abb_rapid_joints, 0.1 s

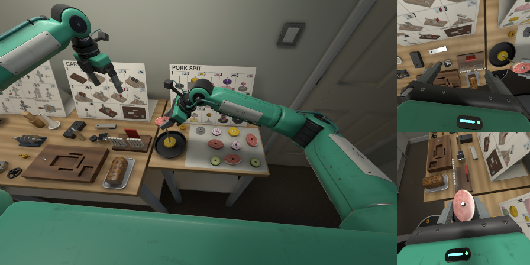R joints 69 14 -75 98 -101 57 -13, 524 178 182, -1 71 -70, 100 1 0, 51. L joints 91 60 -77 94 91 -104 15, 600 403 282, 0 0 -100, -33 -94 0, 110. Torso joints 698. Base. Head 5 52. Camera 131 8 622, 62 5 -79, 8 -100 0
T_ROB_R: MoveAbsJ [69.0,13.8,-75.3,98.4,-100.5,57.1,-12.6], vmax, fine, tool0;
T_ROB_R: g_MoveTo 50.9;
T_ROB_L: MoveAbsJ [90.9,60.0,-77.1,93.9,91.4,-103.7,14.8], vmax, fine, tool0;
T_ROB_L: g_MoveTo 110.0;
Set_torso [698.1];
Set_base [0.0,0.0,0.0];
Set_head [4.5,51.6];

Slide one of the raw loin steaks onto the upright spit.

T_ROB_R: MoveAbsJ [67.3,14.1,-76.2,97.8,-101.5,55.8,-13.8], vmax, fine, tool0;
T_ROB_R: g_MoveTo 45.7;
Set_base [0.0,-0.1,0.0];
